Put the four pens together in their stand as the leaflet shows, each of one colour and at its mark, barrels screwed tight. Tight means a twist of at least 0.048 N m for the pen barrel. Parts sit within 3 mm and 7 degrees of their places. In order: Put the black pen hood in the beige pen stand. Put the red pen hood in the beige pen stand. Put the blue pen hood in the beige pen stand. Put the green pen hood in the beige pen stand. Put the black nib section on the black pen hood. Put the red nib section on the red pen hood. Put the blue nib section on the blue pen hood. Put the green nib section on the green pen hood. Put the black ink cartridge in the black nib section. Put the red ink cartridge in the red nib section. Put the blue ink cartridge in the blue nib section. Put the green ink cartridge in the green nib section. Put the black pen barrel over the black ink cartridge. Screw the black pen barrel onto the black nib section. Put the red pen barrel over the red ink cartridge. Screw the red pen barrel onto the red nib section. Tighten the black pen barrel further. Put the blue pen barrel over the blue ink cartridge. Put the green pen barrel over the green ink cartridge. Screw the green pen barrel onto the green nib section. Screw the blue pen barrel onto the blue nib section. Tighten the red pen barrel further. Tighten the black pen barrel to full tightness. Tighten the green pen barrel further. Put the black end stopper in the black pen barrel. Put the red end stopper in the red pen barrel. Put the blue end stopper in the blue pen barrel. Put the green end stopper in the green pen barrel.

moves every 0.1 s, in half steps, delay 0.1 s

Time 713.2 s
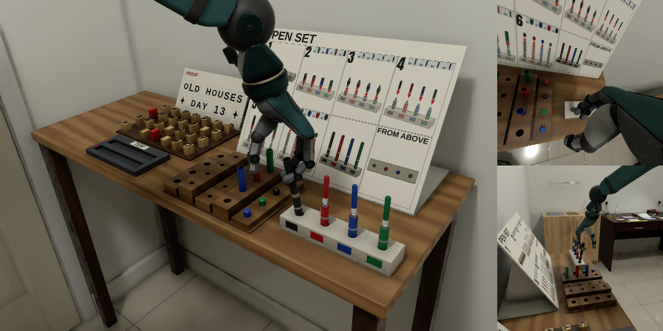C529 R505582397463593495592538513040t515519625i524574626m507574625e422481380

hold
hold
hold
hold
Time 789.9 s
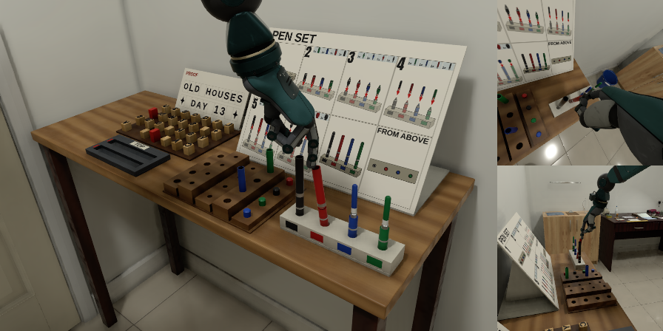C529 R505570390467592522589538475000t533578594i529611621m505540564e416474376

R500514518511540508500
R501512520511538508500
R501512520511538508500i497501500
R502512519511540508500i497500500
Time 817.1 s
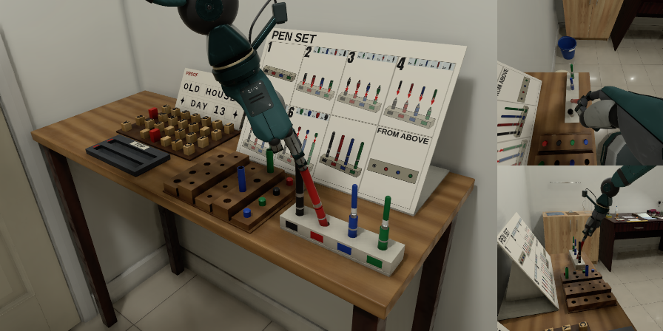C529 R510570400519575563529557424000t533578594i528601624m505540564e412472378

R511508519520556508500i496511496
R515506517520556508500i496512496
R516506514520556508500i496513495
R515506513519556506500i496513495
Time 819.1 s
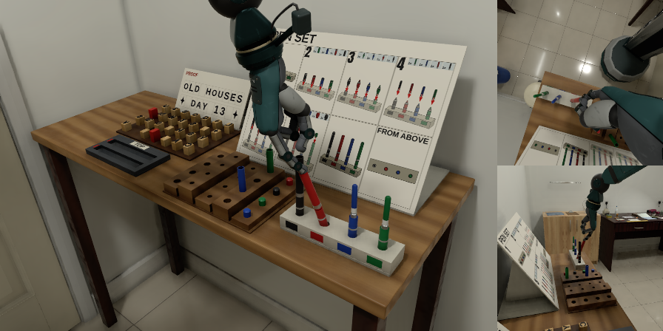C529 R523565396576558528449581471000t533578594i529609622m505540564e417476380

R514512506500502504500
R523510507499502507500
R529510508500502509500
R529512508499500507500i502515492
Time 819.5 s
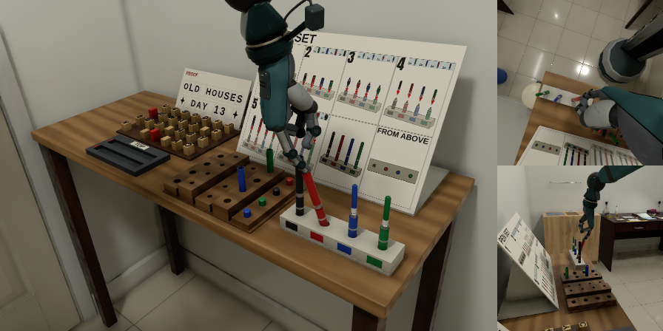C529 R526565397574562528446579470000t533578594i529614619m505540564e419478381

R528512511498492505500i502514492
R520514515494474501500
R508516521488444497500
R492520524482418495500i502508495
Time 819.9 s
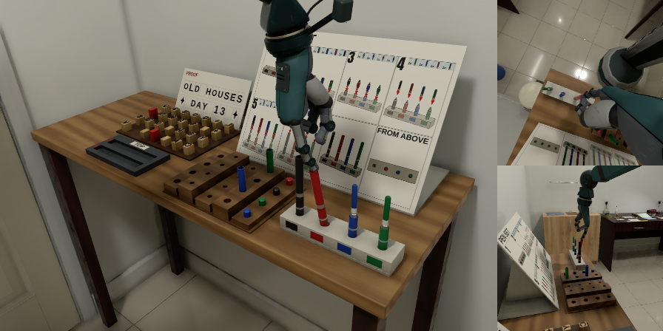C529 R530564400564567538450574455000t533578594i529620616m505540564e425484382

R477522522479404494500i502506497
R469524518479398493500i501504498
R464524513479396493500
R463524507477396493500i500502499
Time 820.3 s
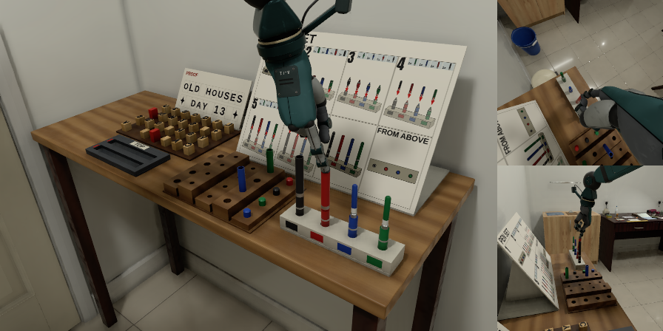C529 R524566402535572560490566426000t533578594i531619617m505540564e423482381

R463524502476396496500i499502499
R465522497476396496500i499501500
R471520490475396499500i498500500
R477518485475396499500i498499501
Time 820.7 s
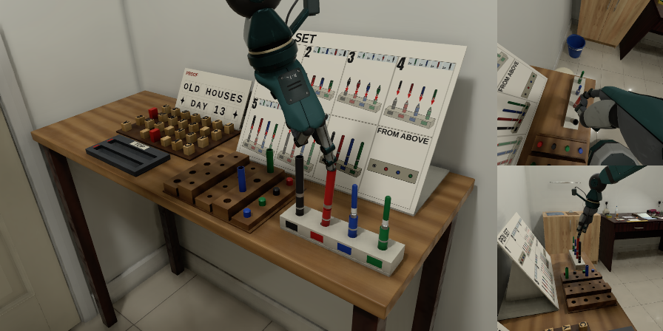C529 R515569398488584553555550434000t533578594i531616619m505540564e420479378

R482516477474396502500i497498501
R489514472474398502500
R495512467474398502500i497497502
R501510466474396502500i498497502
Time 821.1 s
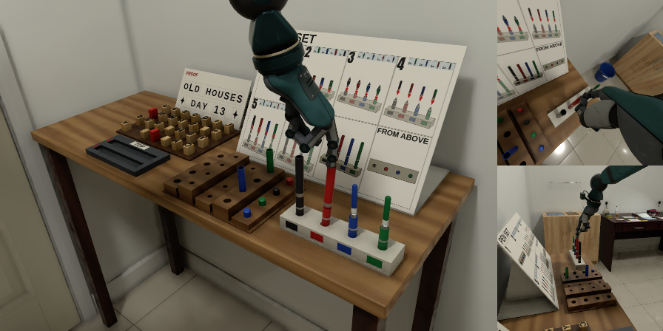C529 R512570391465591522588541474000t533578594i529614620m505540564e421480376

R510508466475396503500
R517506467473396504500i499497501
R523506469475396503500
R526504472475396503500
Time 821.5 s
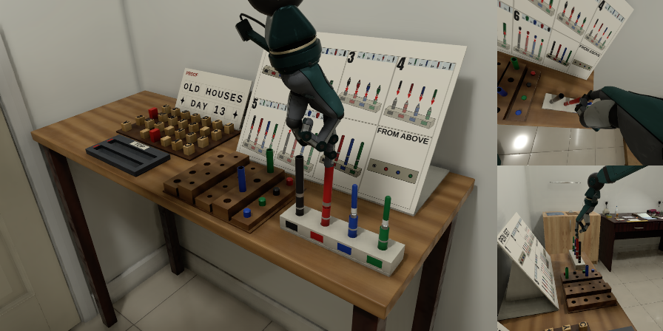C529 R516569382469591472582541540000t533578594i527609622m505540564e425484375

R528502475475396503500i501501499
R531502481475396503500
R534502488475396503500
R535502494476396501500i502502499
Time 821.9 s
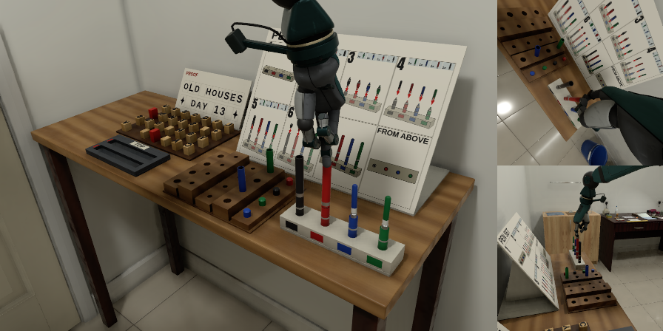C529 R522568378497584446544550575000t533578594i527609622m505540564e428487376

R536502500476396501500
R532502507476394501500i503502499
R530504512476394501500
R526504516477396498500
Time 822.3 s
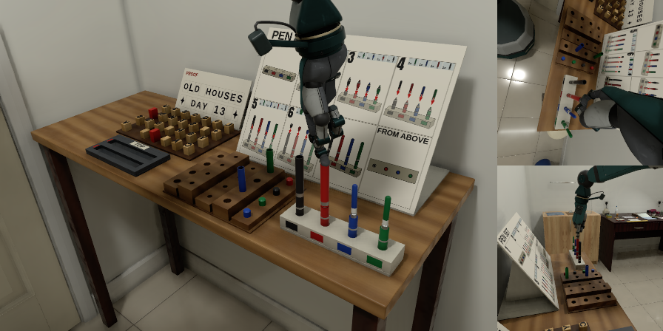C529 R531566381540574446485563576000t533578594i528607622m505540564e431491379

R519506522477396498500
R510506526478398495500
R501508524478404491500
R489508519483422488500i502506498
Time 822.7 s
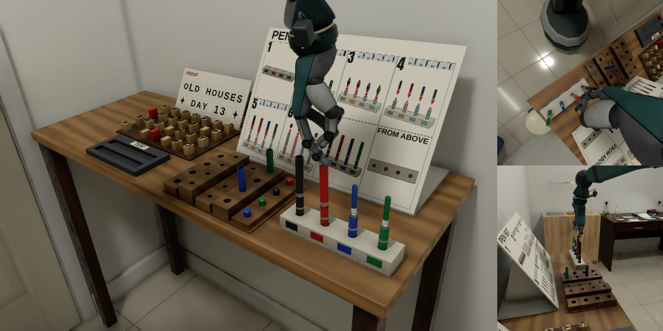C529 R535565389571566477443574537000t533578594i529605623m505540564e430491381

R478510511488448488500i502508498
R475512503493472490500i502509497
R475514494496488493500i502510496
R478516491i502511496
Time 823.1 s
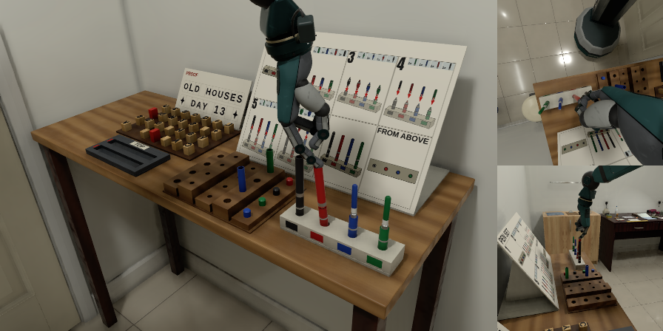C529 R530564392580560497440580511000t533578594i529603623m505540564e424483381

R480520490i502512496
R483518493i502513496
hold
Ri503516495
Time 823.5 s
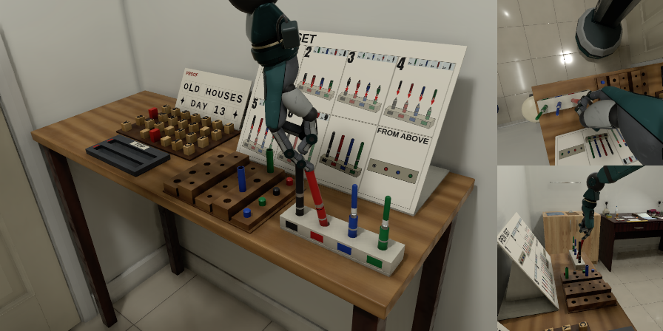C529 R527565391580559498441580510000t533578594i528601624m505540564e420479380

R499514498i503518493
hold
Ri503520491
Ri503521490
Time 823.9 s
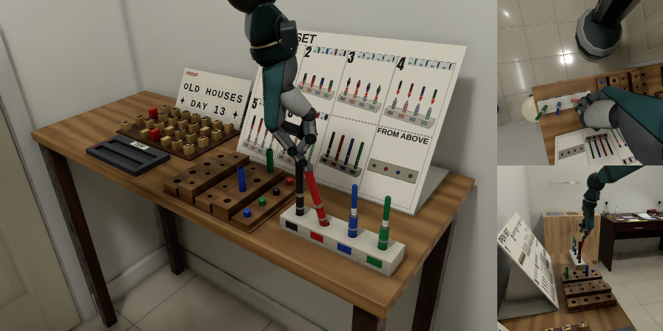C529 R526565391580559498441580510000t533578594i528603625m505540564e420479380

R500516496502506499500i503521489
R502518486507526501500
R502522477513546500500i504519489
R501522470517558498500i504519490
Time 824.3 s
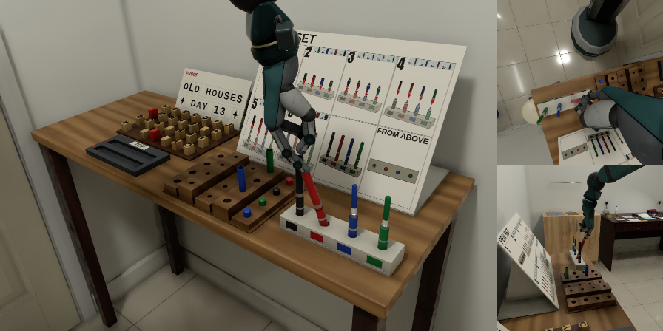C529 R526565389579560491442579519000t533578594i528607623m505540564e421479380

R499522470517558498500i504520489
R496522469517558498500i504517491
R493524468517558498500
R492524466517560498500i505516492
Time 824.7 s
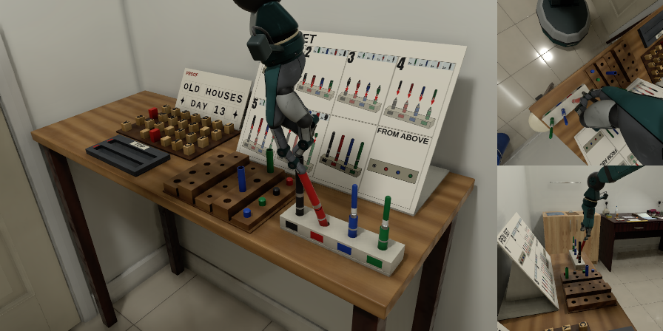C529 R525565384570563467456575550000t533578594i527610620m505540564e421480379

R492524466517558498500i506517492
R491524467517558498500
R488526466517558498500i507515492
R487526464517558498500i507514492
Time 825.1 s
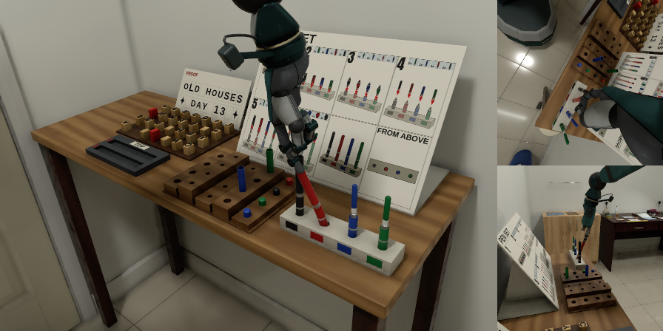C529 R521566379550570448485566574000t533578594i528614619m505540564e421479377

R487526464516558501500i507514493
R484528463516558501500i507512494
R483528466516556501500
R482530467516556501500
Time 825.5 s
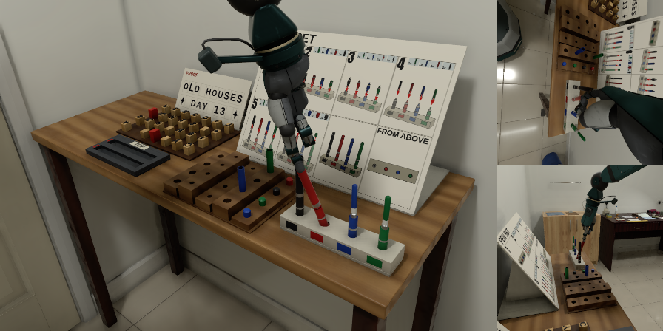C529 R518567377529576442513557581000t533578594i529616618m505540564e420479377

R482530467516558501500
R479530470516558501500i506509495
R479530470517556503500i505507496
R480530472517556503500i505506497
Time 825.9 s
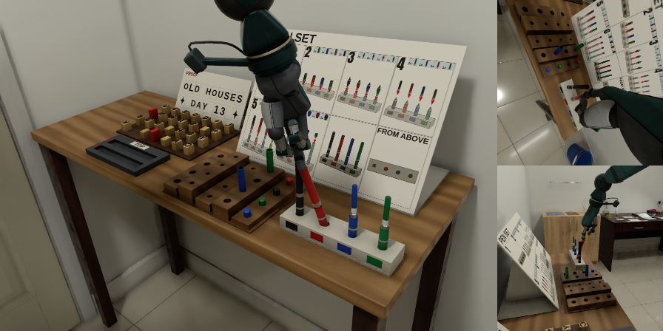C529 R512569377504585447549544575000t533578594i530618618m505540564e418476375

R479528475518556505500i505505497
R481528478518556505500i504502499
R481528483519556506500i504500500
R482526486519558506500
